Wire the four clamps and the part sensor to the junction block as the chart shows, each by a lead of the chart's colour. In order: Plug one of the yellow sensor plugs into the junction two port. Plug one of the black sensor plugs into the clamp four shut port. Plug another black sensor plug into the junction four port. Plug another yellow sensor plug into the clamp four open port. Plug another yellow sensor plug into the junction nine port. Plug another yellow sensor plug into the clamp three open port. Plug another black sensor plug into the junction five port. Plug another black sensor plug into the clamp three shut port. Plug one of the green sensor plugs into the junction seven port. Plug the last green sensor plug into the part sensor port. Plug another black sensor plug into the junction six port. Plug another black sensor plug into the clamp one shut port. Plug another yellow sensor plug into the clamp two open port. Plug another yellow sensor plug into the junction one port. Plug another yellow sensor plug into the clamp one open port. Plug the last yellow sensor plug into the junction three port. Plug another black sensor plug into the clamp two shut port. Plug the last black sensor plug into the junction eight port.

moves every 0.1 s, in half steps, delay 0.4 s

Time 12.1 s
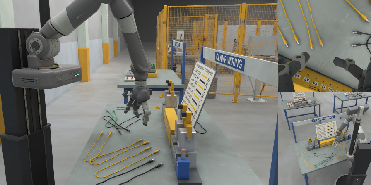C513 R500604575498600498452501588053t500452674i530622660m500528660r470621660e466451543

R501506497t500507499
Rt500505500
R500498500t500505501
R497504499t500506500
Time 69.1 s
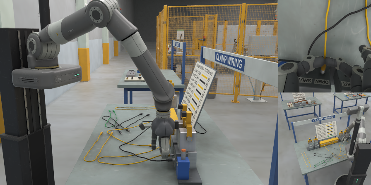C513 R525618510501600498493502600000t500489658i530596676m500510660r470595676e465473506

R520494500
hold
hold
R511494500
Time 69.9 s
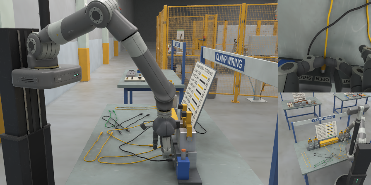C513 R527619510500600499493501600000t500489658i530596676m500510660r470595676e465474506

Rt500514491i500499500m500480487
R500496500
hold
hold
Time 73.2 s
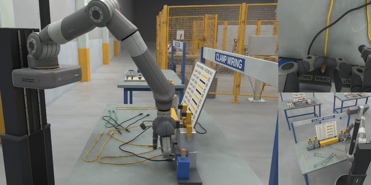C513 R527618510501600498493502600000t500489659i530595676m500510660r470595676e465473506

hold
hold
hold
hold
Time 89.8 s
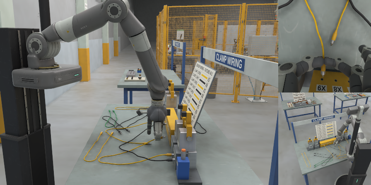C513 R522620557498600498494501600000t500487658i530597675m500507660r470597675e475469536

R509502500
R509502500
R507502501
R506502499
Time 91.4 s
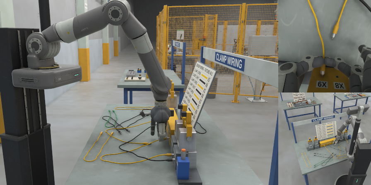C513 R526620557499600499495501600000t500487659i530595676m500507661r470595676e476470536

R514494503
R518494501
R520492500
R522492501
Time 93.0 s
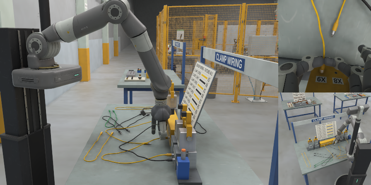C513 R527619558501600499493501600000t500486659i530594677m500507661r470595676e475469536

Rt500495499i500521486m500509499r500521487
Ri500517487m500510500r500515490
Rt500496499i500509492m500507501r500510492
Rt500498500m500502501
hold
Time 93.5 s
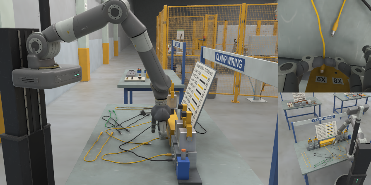C513 R527619558501600499493501600000t500485658i530613667m500509659r470612667e475469536

Rr500501499
hold
Rt500501500
hold
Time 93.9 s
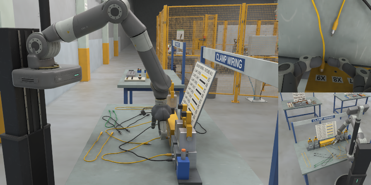C513 R528618558502600499493501600012t500481658i530624657m500516660r470625657e475469536

R496492500500502500500
R487476501501504502500
R471464504503516503500
R449464509508534503500
R432474514512546503500t500496500m500504500
R424488520514550503500
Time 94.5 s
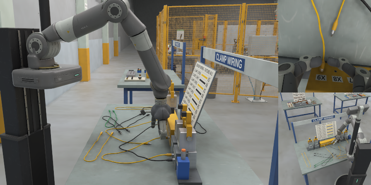C513 R527616558501600499495501600011t500482658i530624657m500516660r470625657e474467536

R433504521512540503500
R455518513505522502500m500501500
R478520505
R493512503501500502500
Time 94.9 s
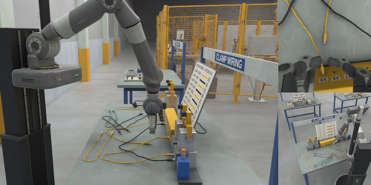C513 R514610561501600507526493596016t500479658i530624657m500519660r470625657e468457536

hold
hold
hold
R492522501500502500500
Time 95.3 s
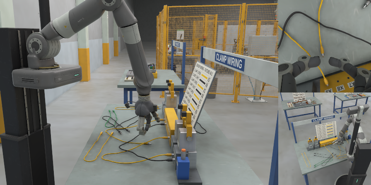C513 R508613563501600509536491593019t500478658i530624657m500520660r470625657e469457537

R486546502500506500500
R486556502500508500500
R490554502
R494546501
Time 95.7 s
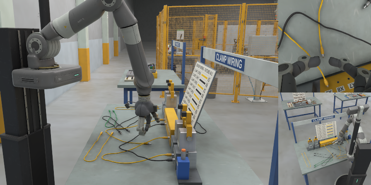C513 R507615563501600509536491593019t500478658i530624657m500520660r470625657e470458537

R497534499499502498500
R500518500
R498504501500500500500
hold
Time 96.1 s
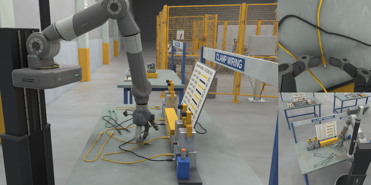C513 R505627563501600509540491591019t500478658i530624657m500520660r470625657e475467541

R501500497t500504501m500495500
Rt500505501
R500500500t500505500m500495499
Rt500504500m500494500
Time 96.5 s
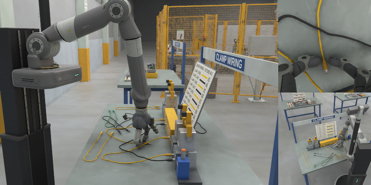C513 R505629563501600509540491591019t500478657i530625657m500520660r470625657e476469542

Rt500504500m500495500
Rm500495500
Rt500504500m500495500
Rt500499500m500495500
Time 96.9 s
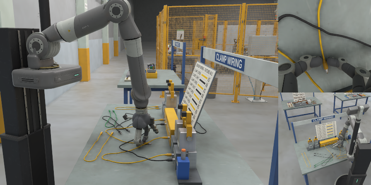C513 R505629563501600509540491591008t500483658i530625657m500514660r470625657e476469541

Rt500502498i500499501m500497498r500499501
Rt500504498i500496504m500494497r500495505
Ri500494505m500495497r500493506
Rt500504498i500493506m500494497r500493506
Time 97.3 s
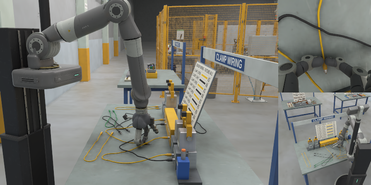C513 R505629563501600509540491591000t500486659i530625657m500509661r470625657e476469541

Rt500504498i500492506m500493496r500492506
Rt500505498i500492506r500492506
Rt500505497i500492506m500492495r500492506
Ri500492505r500492505
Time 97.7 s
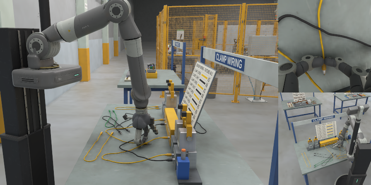C513 R505629563501600509540491591000t500486658i530619661m500508660r470619662e476469541

Ri500492505r500494504
R500484500i500492505r500496502
R501466497i500492505r500495503
R503448492500492500500i500492504
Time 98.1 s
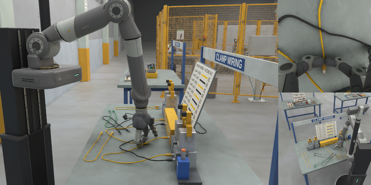C513 R505629563501600509540491591000t500487658i530610668m500508660r470609669e476469541

R508436483500484500500r500496502
R517438458498474501500
R525448432496462502500i500497501r500498501
R534472413496458502500i500497501r500497501
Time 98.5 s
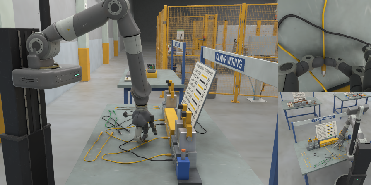C513 R505622562501600509538491592000t500487658i530600674m500508660r470603673e473463539

R537500405498460501500
R539522424499468503500
R544532450498478501500r500497501
R542532477
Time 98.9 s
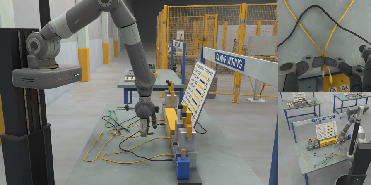C513 R510611549499600507513494599000t500487658i530595676m500508660r470599675e466458524

R536526493499498498500
R521514498
R506504499
hold
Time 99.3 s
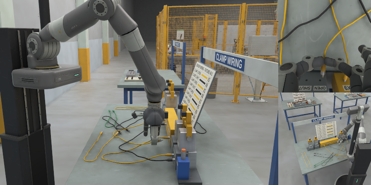C513 R518617537497600506495494600000t500487658i530595676m500508660r470595676e467469514

hold
hold
hold
R502500499t500508495i500503499m500487492r500503499
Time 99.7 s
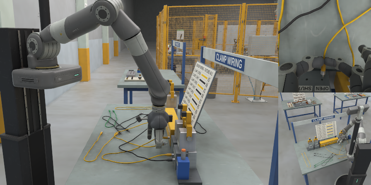C513 R521619537497600506495494600000t500487658i530595676m500508660r470595676e468471514

R506504499t500512492m500481487
R511506500t500513492i500501500m500480487r500501500
R511504500r500498501
R508502499i500498501
R508502499t500513492r500498501
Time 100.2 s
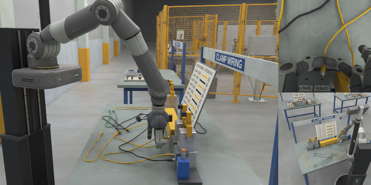C513 R521619537497600506495494600000t500487658i530596676m500508660r470597675e469472514

R509502500
R508502499
R508502499
R506502499
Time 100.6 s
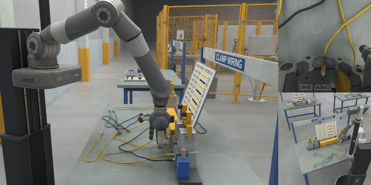C513 R523620537497600506495494600000t500487658i530596676m500508660r470597676e469474514

R506502499
R506500498
R506498499
R504494500499498498500
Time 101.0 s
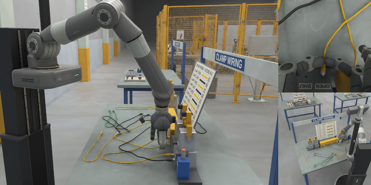C513 R525621537497600506495494600000t500487658i530596676m500508660r470597675e470475514

R503490501500498496500
R503488501
R503486503500498496500
R503486503500498496500t500514491i500499500m500479486r500498500
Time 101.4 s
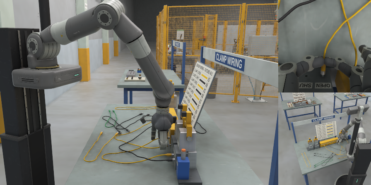C513 R526621537497600506495494600000t500487658i530596676m500508660r470597675e470475514

R505488502500498496500
R510492502
R515494500
R518494501
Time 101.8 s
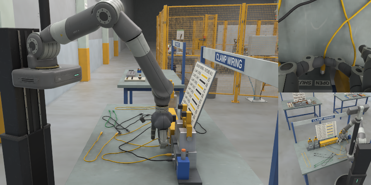C513 R526619537500600506493494600000t500487659i530595676m500508660r470596676e469472514

R518492501
R520492502
R518494501
hold
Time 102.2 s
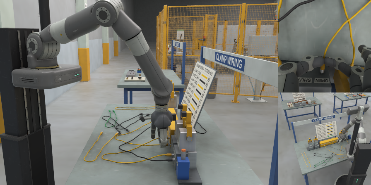C513 R526618537500600506493494600000t500487659i530594676m500508661r470594676e469473514

hold
R511494500
R506496499
R503496501
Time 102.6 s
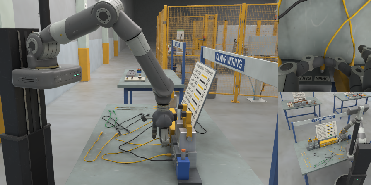C513 R527618537500600506493494600000t500487659i530595676m500508661r470594676e469473514

R501496502
R501496502499500498500
hold
hold
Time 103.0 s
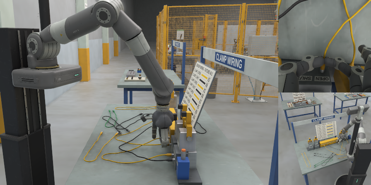C513 R527618537501600506493494600000t500487659i530595676m500508661r470594676e469473514

R500500500500500500500
hold
hold
hold
hold
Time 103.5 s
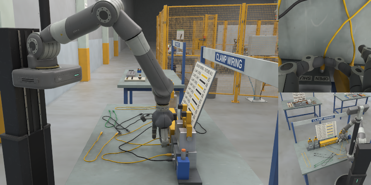C513 R527618537501600506493495600000t500487659i530595676m500508661r470594676e469473514

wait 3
Rr500501500
Rt500510493i500508496m500485490r500508496
Rt500502497i500517491m500498496r500517491
Rt500495499i500523487m500507499r500522487
Rt500495499i500517489m500509499r500517489
Rt500495500i500514489m500509501r500514490
